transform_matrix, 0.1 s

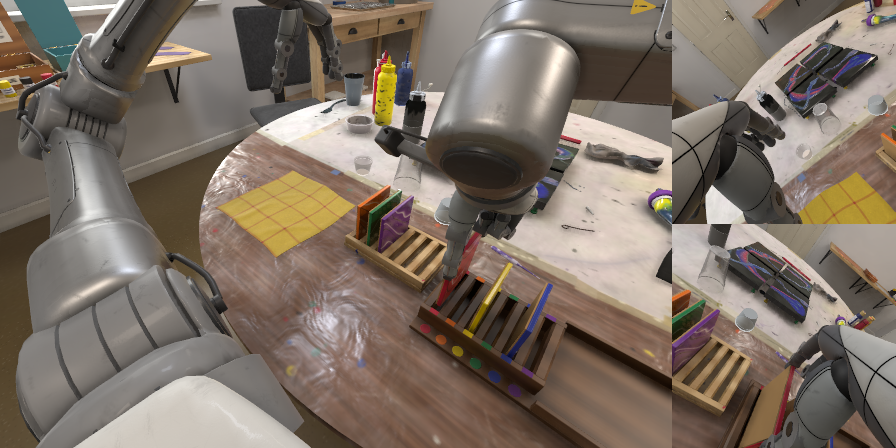R 429 165 127, 0 0 -100, 100 5 0, 58, tips 11 1 134, 17 102 136, 7 48 68, -11 46 60. L 444 507 263, 0 0 -100, -100 0 0, 104, tips 9 10 133, 25 -112 135, 7 -113 135, -11 -113 131. Base. Head 48 40. Camera 110 66 413, 51 56 -65, 74 -67 0
right matrix: -0.049 0.999 0.001 0.429 0.999 0.049 0.001 0.165 0.001 0.001 -1.000 0.127; gripper: 0.058; thumb: 0.011 0.001 0.134; index: 0.017 0.102 0.136; middle: 0.007 0.048 0.068; ring: -0.011 0.046 0.060
left matrix: 0.000 -1.000 -0.002 0.444 -1.000 0.000 -0.002 0.507 0.002 0.002 -1.000 0.263; gripper: 0.104; thumb: 0.009 0.010 0.133; index: 0.025 -0.112 0.135; middle: 0.007 -0.113 0.135; ring: -0.011 -0.113 0.131
base: 0.000 0.000 0.000
head: 0.839 0.706

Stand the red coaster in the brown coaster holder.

right matrix: -0.048 0.999 0.001 0.428 0.999 0.048 0.001 0.164 0.001 0.001 -1.000 0.125; gripper: 0.043; thumb: 0.012 0.020 0.134; index: 0.017 0.084 0.137; ring: -0.011 0.045 0.061
